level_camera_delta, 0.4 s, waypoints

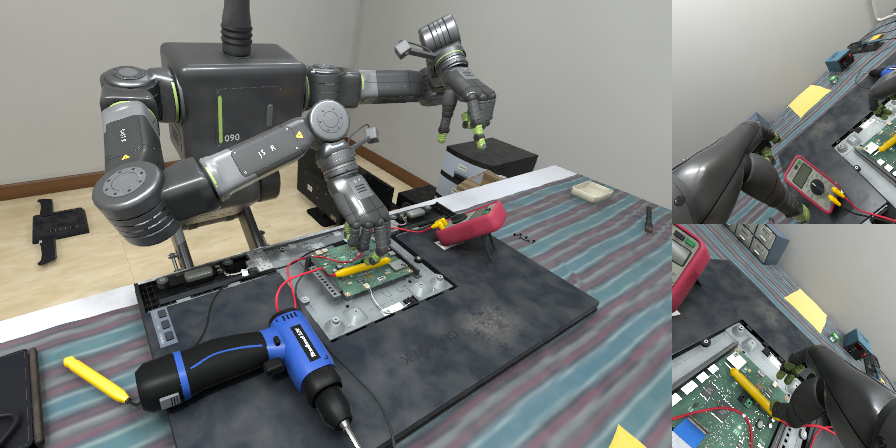R 79 385 542, 0 100 0, 68 0 -74, 30, tips 15 24 124, 24 69 126, 6 69 126, -10 40 66, -21 39 59. L 264 226 709, 10 97 -24, -39 26 89, 69, tips 15 12 123, 15 -101 125, 6 -43 74, -10 -40 66, -21 -39 60. Camera 477, 4 53 85, 100 -8 0

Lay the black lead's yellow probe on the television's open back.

R461448489500482500499t500500500i501499500m500500500r500500500l500500499 L500500500500500500501t500501499i500496498m500500500r500500499l500500500
